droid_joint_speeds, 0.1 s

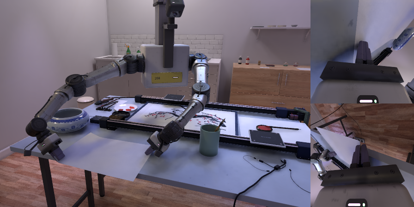R joints 62 64 -87 42 140 -69 -12, 520 -616 785, 29 54 -79, -38 -69 -61, 2. L joints 70 -13 -99 35 128 -62 3, 534 -202 776, -33 -60 -73, -36 -63 68, 0. Torso joints 281. Base. Camera 1481 -357 1333, -93 19 -31, 20 98 0

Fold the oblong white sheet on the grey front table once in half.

[0.13, 0.27, -0.14, 0.67, -0.32, 0.31, 0.41, 1.00, 0.02, 0.28, -0.03, 0.56, -0.06, 0.20, 0.21, 1.00, 0.000, 0.000, 0.000, 0.00]
